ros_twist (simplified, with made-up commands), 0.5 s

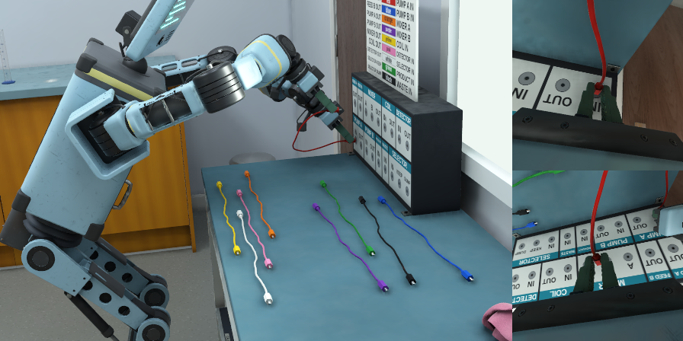R 646 -177 1067, 65 -1 -76, 0 100 -1, 13. L 741 9 920, 63 0 -78, 1 100 1, 13. Base. Camera 207 -2057 1540, 11 94 -32, 99 -14 -6

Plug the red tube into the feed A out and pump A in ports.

right_twist: {linear: {x: 0.000, y: 0.000, z: 0.000}, angular: {x: 0.00, y: 0.00, z: 0.00}}
right_gripper: {position: 0.000}
left_twist: {linear: {x: -0.006, y: -0.001, z: 0.000}, angular: {x: 0.00, y: 0.00, z: 0.00}}
left_gripper: {position: 0.000}
cmd_vel: {linear: {x: 0.000, y: 0.000}, angular: {z: 0.000}}
